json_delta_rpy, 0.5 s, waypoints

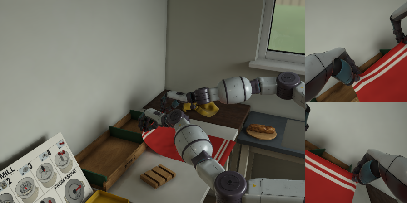R 1129 -241 959, 56 3 -83, 83 5 56, 0, tips 21 47 154, 30 63 155, 5 64 155. L 1115 6 959, 55 -8 -83, -82 13 -56, 0, tips 20 -45 154, 30 -61 154, 6 -61 155. Base. Camera 342 1371 1803, 43 -81 -41, -88 -48 1

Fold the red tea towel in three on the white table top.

{"right": {"position": {"x": -9.6, "y": 0.0, "z": 0.4}, "rotation": {"roll": 0.1, "pitch": -0.4, "yaw": -0.4}, "thumb": {"thumb_x": 1.1, "thumb_y": 19.9, "thumb_z": -6.5}, "index": {"index_x": -1.1, "index_y": -12.5, "index_z": -4.6}, "middle": {"middle_x": 0.7, "middle_y": -5.6, "middle_z": -2.6}}, "left": {"position": {"x": -10.2, "y": 1.1, "z": 0.2}, "rotation": {"roll": 0.1, "pitch": -0.4, "yaw": 0.1}, "thumb": {"thumb_x": 2.7, "thumb_y": -16.7, "thumb_z": -5.5}, "index": {"index_x": -1.0, "index_y": 9.8, "index_z": -4.3}, "middle": {"middle_x": 0.5, "middle_y": 5.3, "middle_z": -2.7}}}
